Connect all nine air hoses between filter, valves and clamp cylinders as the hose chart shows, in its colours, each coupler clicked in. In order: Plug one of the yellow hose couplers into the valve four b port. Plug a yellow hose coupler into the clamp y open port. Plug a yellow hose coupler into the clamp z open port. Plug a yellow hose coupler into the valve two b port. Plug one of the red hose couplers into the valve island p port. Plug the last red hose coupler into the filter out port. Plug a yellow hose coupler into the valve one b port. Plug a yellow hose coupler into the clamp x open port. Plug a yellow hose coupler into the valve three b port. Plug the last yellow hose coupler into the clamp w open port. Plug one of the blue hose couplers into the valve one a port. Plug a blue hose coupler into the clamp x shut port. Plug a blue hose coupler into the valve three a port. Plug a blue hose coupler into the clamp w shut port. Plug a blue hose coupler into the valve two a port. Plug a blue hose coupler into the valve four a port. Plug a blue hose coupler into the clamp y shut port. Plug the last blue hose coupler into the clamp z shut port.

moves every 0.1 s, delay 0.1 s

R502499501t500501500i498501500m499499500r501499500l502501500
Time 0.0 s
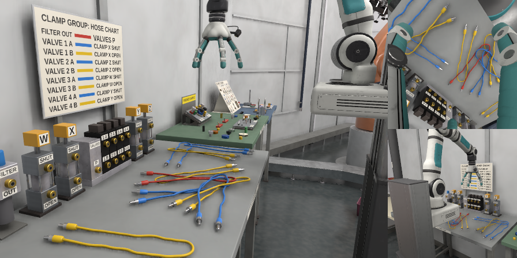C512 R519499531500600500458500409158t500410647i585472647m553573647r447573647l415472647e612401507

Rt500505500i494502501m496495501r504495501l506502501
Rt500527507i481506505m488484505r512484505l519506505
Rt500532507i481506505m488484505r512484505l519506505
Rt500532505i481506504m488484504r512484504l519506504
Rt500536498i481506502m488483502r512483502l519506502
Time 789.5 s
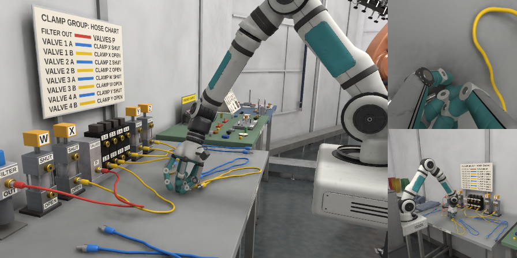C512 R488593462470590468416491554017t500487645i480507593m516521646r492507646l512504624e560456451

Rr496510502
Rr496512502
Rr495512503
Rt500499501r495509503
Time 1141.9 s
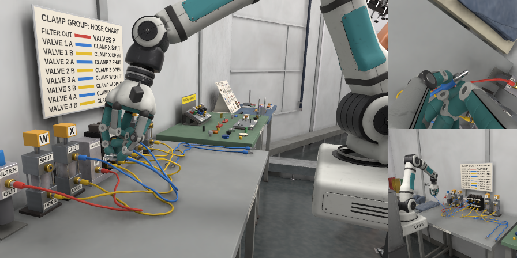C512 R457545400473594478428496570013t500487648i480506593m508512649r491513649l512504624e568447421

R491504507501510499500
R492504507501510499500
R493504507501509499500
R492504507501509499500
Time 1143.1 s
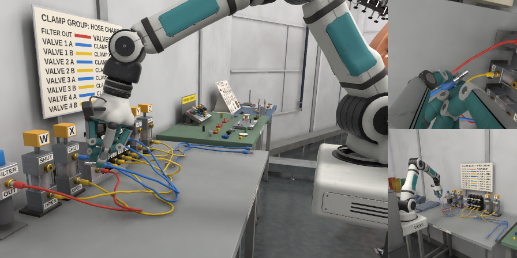C512 R444552409473596493466497594013t500487648i480506593m508512649r491513649l512504624e556453421

R492504507501509499500
R492504507501510499500
R492504507501510499500
R492504507501510499500
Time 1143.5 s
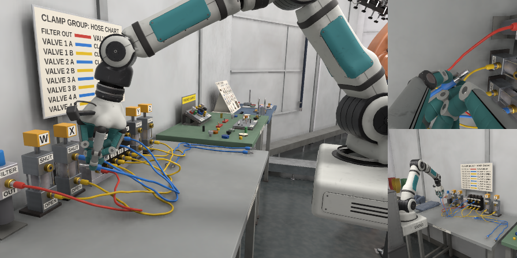C512 R440554412474597498480496598013t500487648i480506593m508512649r491513649l512504624e552457420

R492504508500510498500
R491504509500510499500
R490504509500510499500
R489504509500509498500
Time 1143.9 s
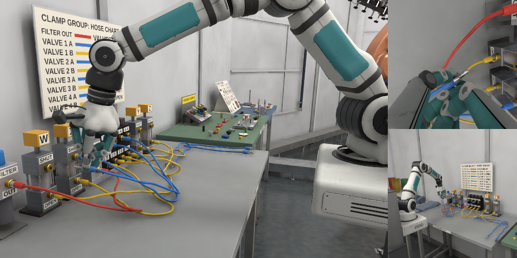C512 R436557416477597502495496600013t500487648i480506593m508512649r491513649l512504624e546461421

R488504510500509499500
R488504511500510499500
R487503511500510499500
R487504511500510498500
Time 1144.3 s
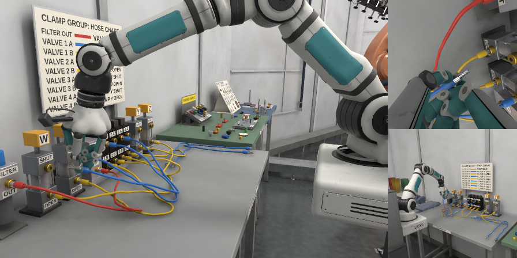C512 R430559420480598505510496599013t500487648i480506593m508512649r491513649l512504624e540467421

R488505511500510498500
R488504511500509499500
R488503511500509499500
R488503510500509499500
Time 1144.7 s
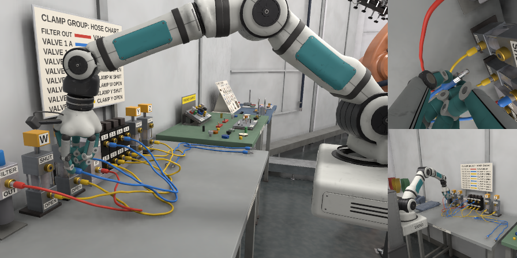C512 R424561425484598508524496597013t500487648i480506593m508512649r491513649l512504624e533474423

R489503509500507499500
R490502508500505500500
R491501506
R493500504
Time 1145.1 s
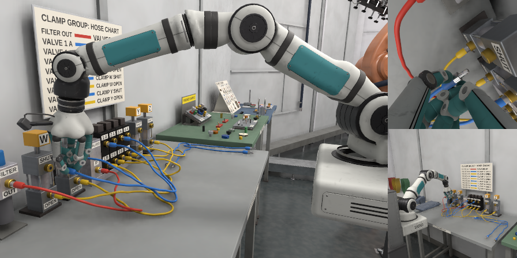C512 R419563428485598509532496595013t500487648i480506593m508512649r491513649l512504624e529480423

R494500503
R495500502
R498500501
R500499501499500500500
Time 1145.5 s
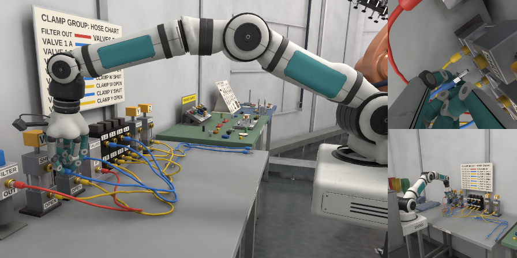C512 R416564429485598509532496595013t500487648i480506593m508512649r491513649l512504624e526485424

hold
hold
hold
R500498500500501499500
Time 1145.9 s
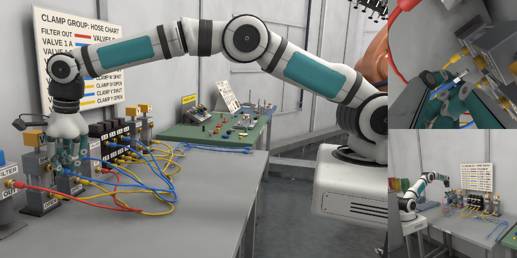C512 R416564429485599508532497595013t500487648i480506593m508512649r491513649l512504624e526485424

R499498501500503498500
R499500501499504498500
R498500501499504498500
R498499502499504498500
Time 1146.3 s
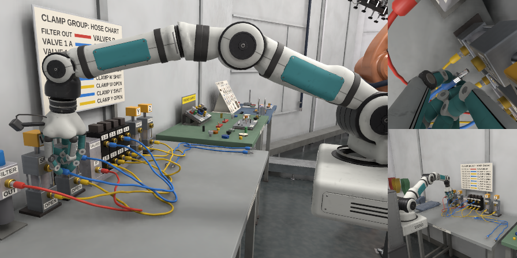C512 R415564430489599508536496593013t500487648i480506593m508512649r492513649l512504624e523491424

R498499502499504498500
R499499502499504498500
R500499501499503498500
R501499501
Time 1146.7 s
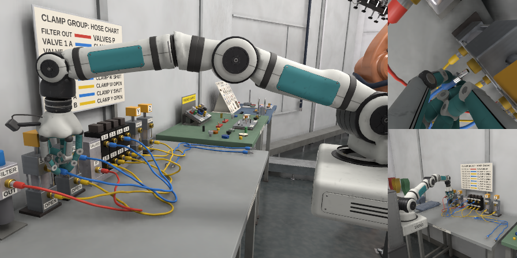C512 R413564430493599507541496591013t500487648i480506593m508512649r492513649l512504624e520498425

hold
hold
hold
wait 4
R503499501499500501500
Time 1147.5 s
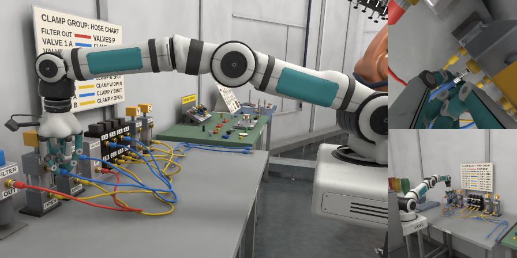C512 R413564430493599507541496591013t500487648i480506593m508512649r492513649l512504624e520499425

R503499501499500502500
R503498501498501503500
R502499500497501503500
R502499501497501503500
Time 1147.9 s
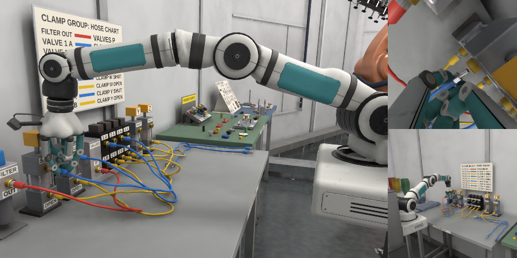C512 R414564430489599504542500591013t500487648i480506593m508512649r492513649l512504624e522493426

R502499501498500504500
R503499501498500504500
hold
R502499501499500501500
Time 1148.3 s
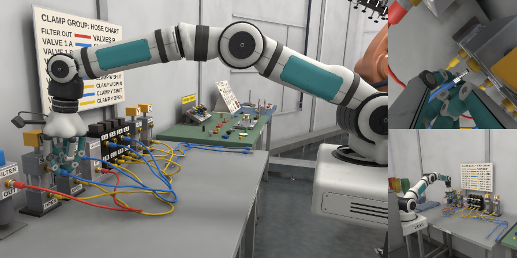C512 R414564430485599502542505591013t500487648i480506593m508512649r492513649l512504624e525488426

hold
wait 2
R501498500
R500498500
R500499501
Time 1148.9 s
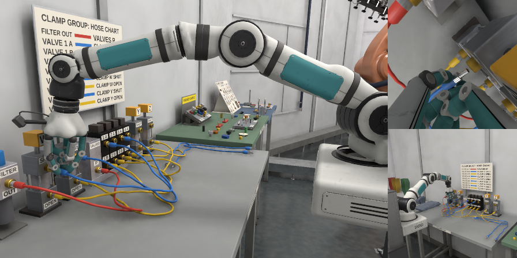C512 R414564430484599501542505591013t500487648i480506593m508512649r492513649l512504624e525488427

R500499501
R500498501
R500498501
R500498501
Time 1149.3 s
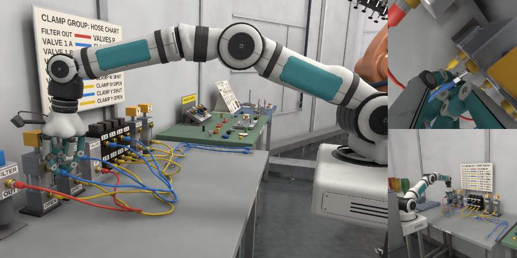C512 R413564430484599501542505591013t500487648i480506593m508512649r492513649l512504624e524490427

R499498501
hold
R500499501
R500498501
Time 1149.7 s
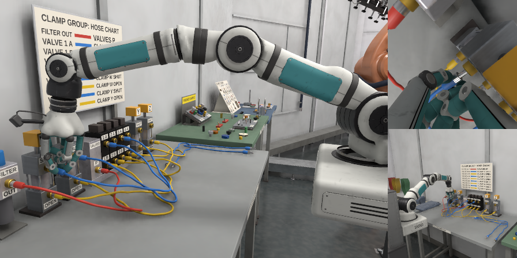C512 R412564431485599501542505591013t500487648i480506593m508512649r492513649l512504624e523491427

R500497502
hold
hold
hold
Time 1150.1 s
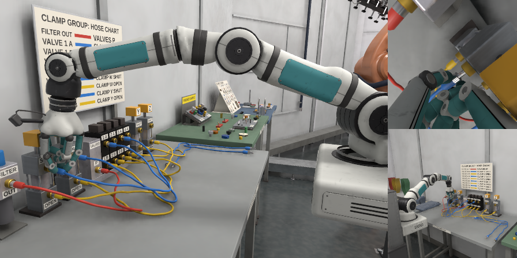C512 R412564431484599501542505591013t500487648i480506593m507512649r491513650l512504624e523492427

hold
R501498500500501501500
hold
R501497501501500502500
hold
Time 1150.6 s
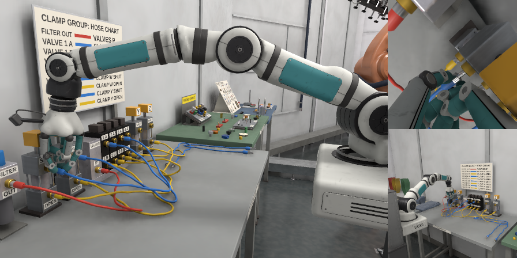C512 R411564431483599502542505590012t500488648i480506593m507512649r490513650l512504624e524490427

Rt500501499
hold
Rt500499500r500499500
hold
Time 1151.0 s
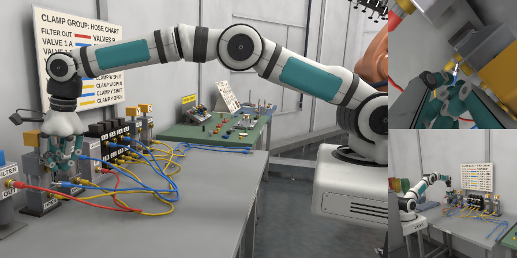C512 R411563431482598502542505590008t500489647i480506593m507510648r491511649l512504624e524490427

Rt500501499
hold
Rt500501499
Rt500502499
R505498500
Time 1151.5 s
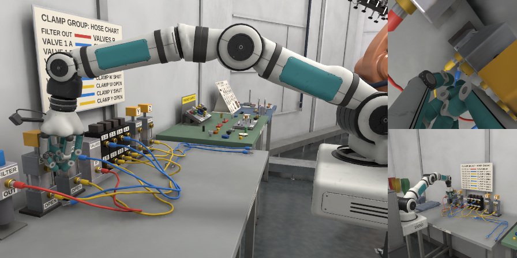C512 R411563431482598502542505590007t500491646i480506593m507510648r491511649l512504624e524490427

R508497499
R511496497500500501500
R513497497500498501500
R512498500501495501500
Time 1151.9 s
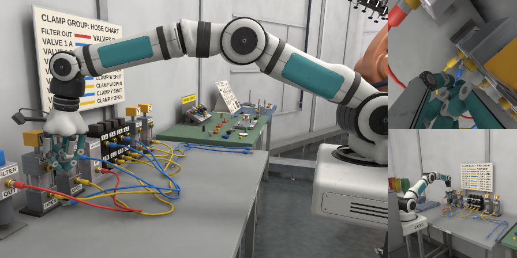C512 R414563430482598502542505590007t500492645i480506593m507509648r491511649l512504624e526485426

R510499503502493502500
R510499505502491502500
R510498506502490503500
R509499506503490503500
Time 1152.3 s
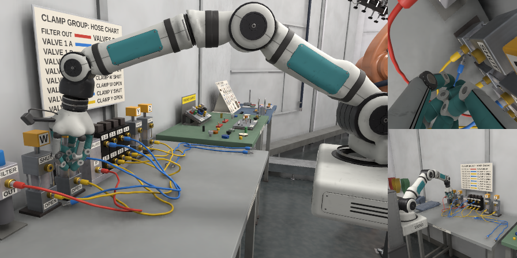C512 R418563431479598503531504595006t500492645i480506593m507509648r491511649l512504624e532476427

R509499506503490503500
R509499506503490502500
R509499506503490502500
R509500506502489503500
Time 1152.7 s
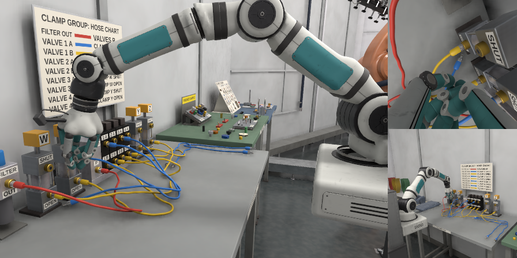C512 R422563434474597504515500599006t500492645i480506593m507509648r491511649l512504624e536471427

R510500506502489503500
R510499506503490503500
R509499505503490503500
R509499506503490503500
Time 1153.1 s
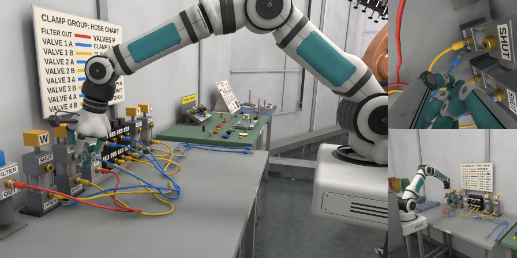C512 R425563436469595503499497600006t500492645i480506593m507509648r491511649l512504624e540466428

R509499506502490502500
R509499506502490502500
R510500507503490503500
R510499507503489503500
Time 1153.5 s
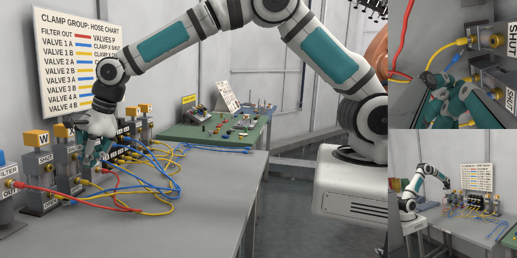C512 R428563438465594502484492598006t500492645i480506593m507509648r491511649l512504624e544463430

R509500506502489503500
R508502505501490503500
R508504505501490503500
R508505505500490503500
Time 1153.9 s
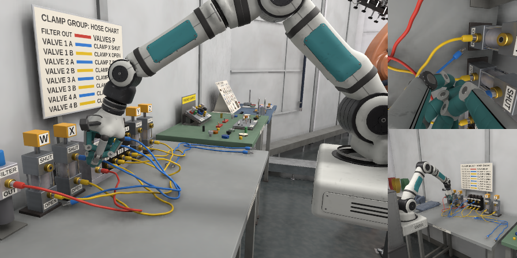C512 R432564441461592498469488594006t500492645i480506593m507509648r491511649l512504624e547460431

R507506505500490503500
R506505504500492502500
R505503503500495501500
hold
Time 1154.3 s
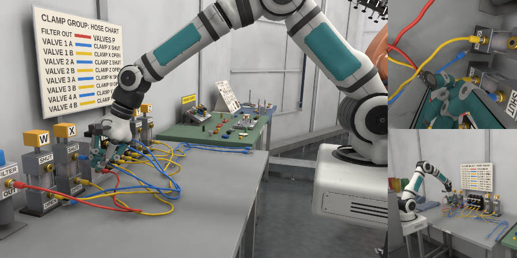C512 R434567442458591493457487589006t500492645i480506593m507509648r491511649l512504624e548460433

hold
hold
hold
Rt500491500m505507500r496507500
hold
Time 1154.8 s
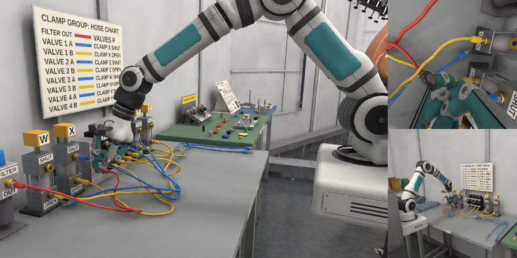C512 R434567442458591493456487589009t500490645i480506593m508510648r491511649l512504624e548460433

Rt500494499m505507500r497506499
Rt500499499m505507500r500501498
Rt500501499m505507499
Rm503505499
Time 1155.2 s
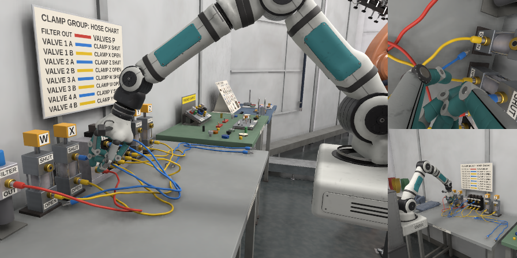C512 R434567442458591493456487589022t500485644i480506593m514519648r489515647l512504624e548460433

Rt500499501
hold
Rt500497502
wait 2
R500500499502500500500t500499501
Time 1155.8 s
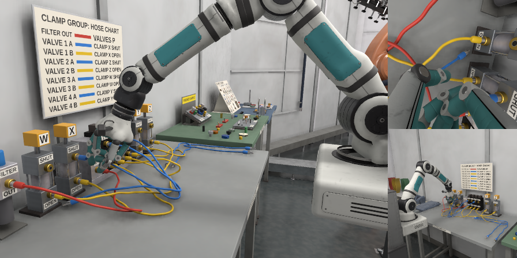C512 R434567442458591493456487589025t500482646i480506593m516522647r489514646l512504624e548460433

R498502498504501499500
R497504497506502498500
R496505496509502497500
R495505495510502496500
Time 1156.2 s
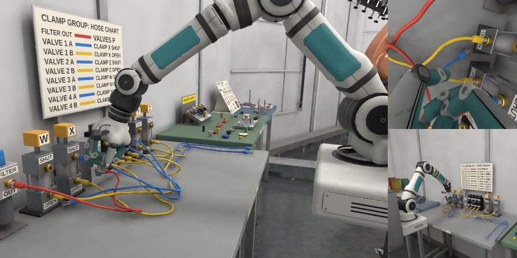C512 R433569441461592503457480588026t500481647i480506593m516522647r489514646l512504624e546461430

R495505495510502496500
R495505496510502497500
R496506496510502497500
R496506495510503497500
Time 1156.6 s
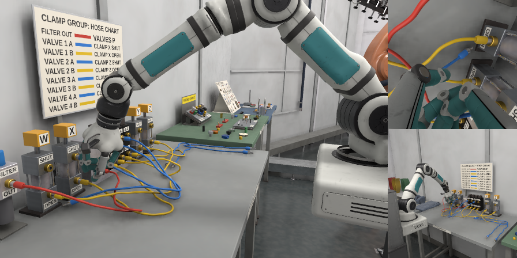C512 R430572439467593518459469586026t500481647i480506593m516522647r489515646l512504624e541466426

R495506496510503497500
R495506498508502498500
R497508499505501499500
R498509502
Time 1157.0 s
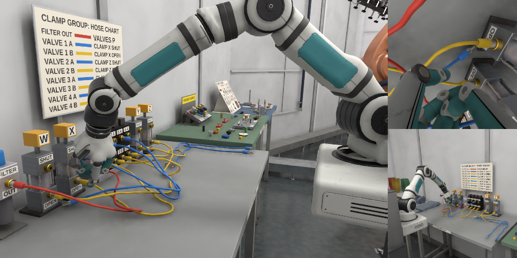C512 R428576438471591529460461583026t500481647i480506593m516522647r489515646l512504624e536471422

R498510504501500500500
R498511504
R497510504
R498507503
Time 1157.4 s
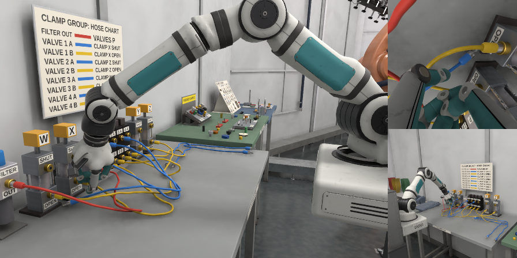C512 R426581440472591530460460583026t500481647i480506593m516522647r489515646l512504624e533474423

R500505503
R501502502
R501500501
hold
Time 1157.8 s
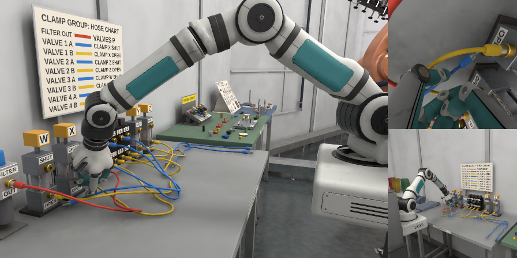C512 R426583440471591530460460583026t500481647i480506593m516522647r489515646l512504624e533475423

hold
R501500501
R500502501
R499504502500499500500
R499505502
R499505503
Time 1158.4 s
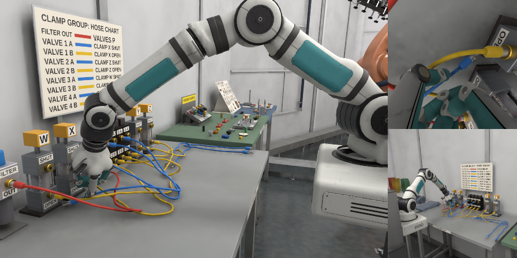C512 R425584441471591530459460582026t500481647i480506593m516522647r489515646l512504624e532477423

R499505502
R499505502500499500500
R499505502
R499505502
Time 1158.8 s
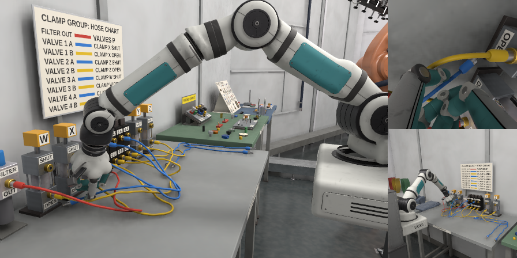C512 R424587442471591530459460582026t500481647i480506593m516522647r489515646l512504624e530479424

R499504502
hold
hold
hold
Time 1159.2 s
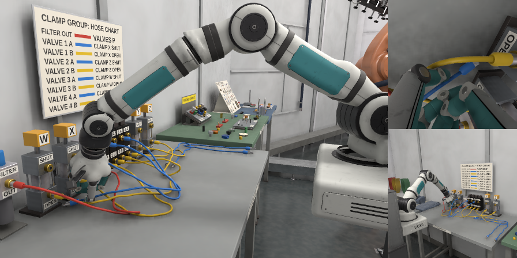C512 R423589442471591530459460582026t500482647i480506593m516522647r489514646l512504624e530480424

hold
hold
hold
R501500501
R501502501
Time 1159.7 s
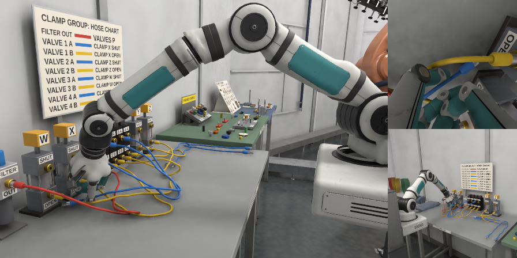C512 R423589442471591530459460582026t500482647i480506593m516522647r489514646l512504624e530480424

R500503501
R500503501
R500503501
R501503500
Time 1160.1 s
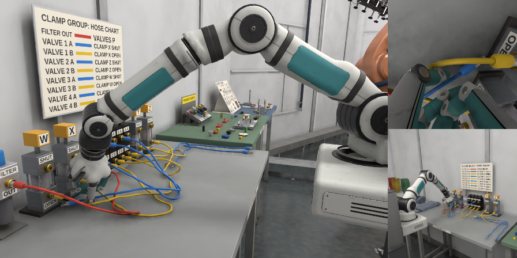C512 R423590442471591530459460582026t500482647i480506593m516522647r488514646l512504624e529481424

R501503500
hold
R501501501
hold
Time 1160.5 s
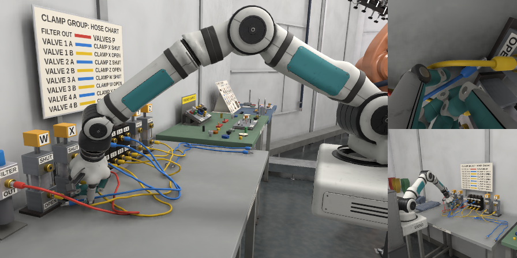C512 R423590442471591530459460582026t500482647i480506593m516522647r488515647l512504624e529481424

hold
hold
hold
hold
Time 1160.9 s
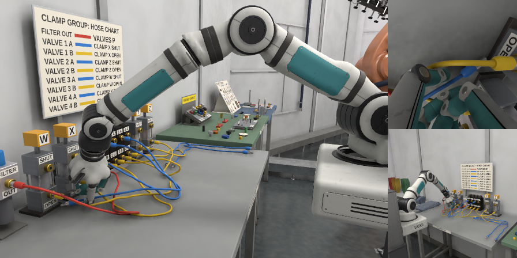C512 R423590442471591530459460582026t500482647i480506593m516522647r488515647l512504624e529481424

hold
hold
hold
hold
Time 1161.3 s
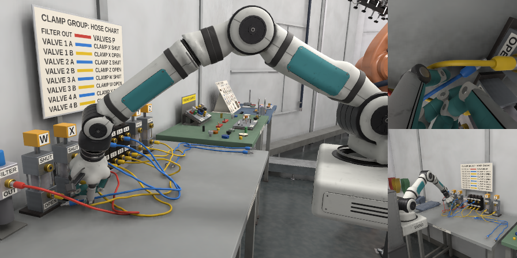C512 R423590442471591530459460582026t500482647i480506593m516522647r488515647l512504624e529481424

Rt500510500r506494500
hold
Rr506494499
Rr505493498
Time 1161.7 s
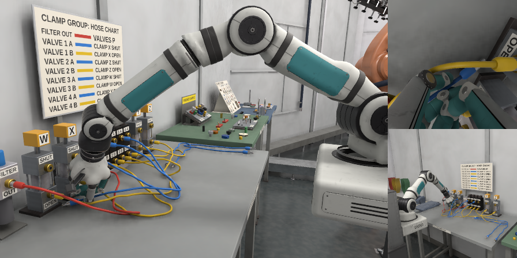C512 R423591442471591530459460582016t500491647i480506593m516522647r493510647l512504624e529481424

hold
hold
hold
Rt500504498
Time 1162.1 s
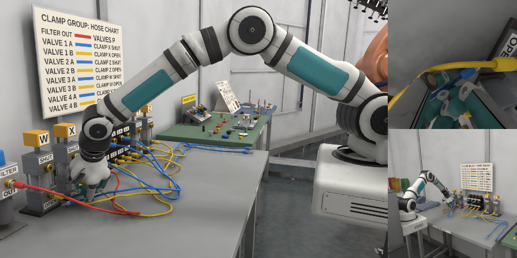C512 R423591442471591530459460582015t500489648i480506593m516522647r493507647l512504624e529481424

Rt500505497
hold
hold
R502498500
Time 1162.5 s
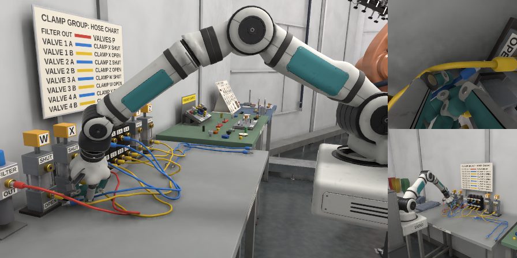C512 R423591442471591530459460582015t500489648i480506593m516522647r494507647l512504624e529481424

R503497500
R504496500
R504495500
R504495499
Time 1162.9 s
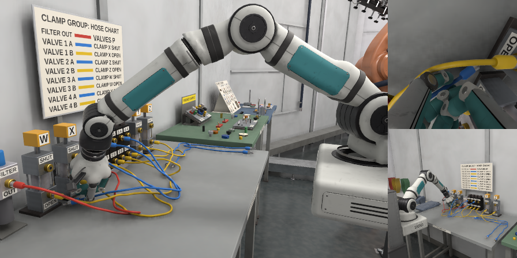C512 R424589442471591530459460582015t500489648i480506593m516522647r494507647l512504624e530480424

R505495499
R505494499
R506494499
R507494500
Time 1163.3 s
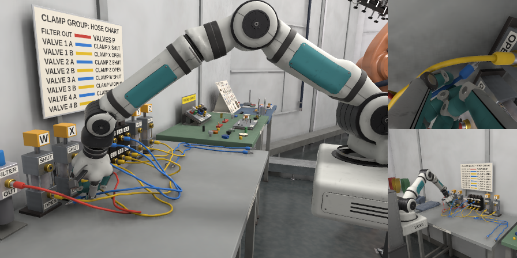C512 R425588441471591530459460582015t500489648i480506593m516522647r494507647l512504624e531478424

R507494500
R507493500
R507493499
R506495499
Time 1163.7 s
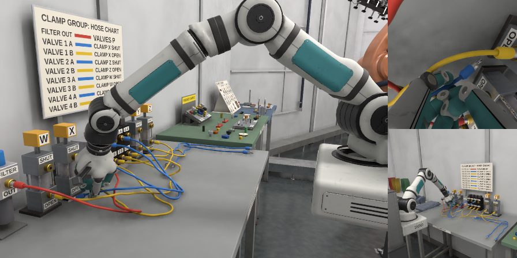C512 R428586441471591530459460582015t500489648i480506593m516522647r494507647l512504624e533475424

R504495500
hold
hold
hold
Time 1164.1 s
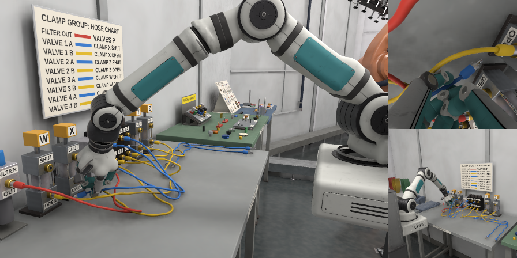C512 R429584441471591530459460582015t500489648i480506593m516522647r494507647l512504624e534474423

R502499500
hold
hold
hold
